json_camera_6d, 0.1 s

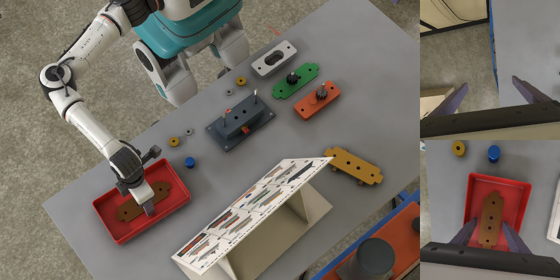R -188 167 1741, 6 43 90, 57 72 -38, 74. L 595 -454 1854, 6 43 90, -76 61 -25, 128. Base. Camera 2562, -6 -43 -90
{"right": {"position": [-0.188, 0.167, 1.741], "rotation": [0.816, -0.538, 0.209, 0.575, 0.723, -0.383], "gripper": 0.074}, "left": {"position": [0.595, -0.454, 1.854], "rotation": [0.651, 0.666, -0.363, -0.757, 0.606, -0.245], "gripper": 0.128}, "base": [0.000, 0.000, 0.000]}

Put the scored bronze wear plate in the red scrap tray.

{"right": {"position": [-0.189, 0.157, 1.721], "rotation": [0.816, -0.539, 0.208, 0.575, 0.723, -0.383], "gripper": 0.074}, "left": {"position": [0.595, -0.454, 1.854], "rotation": [0.651, 0.666, -0.363, -0.757, 0.606, -0.245], "gripper": 0.128}, "base": [0.000, 0.000, 0.000]}
